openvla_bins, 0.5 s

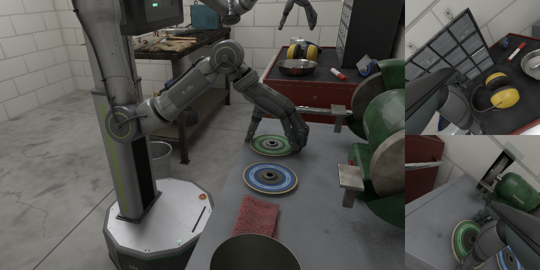R 185 14 719, 6 89 45, 94 10 -33, 109, tips 18 -10 148, 25 116 150, 4 117 149, -15 111 145, -32 111 128. L 425 -492 1257, 4 89 46, -94 -12 32, 114, tips 18 13 147, 25 -124 148, 5 -124 149, -15 -125 145, -33 -123 122. Camera 369, -5 -89 -46

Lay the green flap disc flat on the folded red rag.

127 115 122 128 128 128 209 128 128 128 128 128 128 128 128 128 128 129 128 128 128 128 128 128 128 128 128 128 255 128 128 128 128 128 128 128 128 128 128 128 128 128 128 128
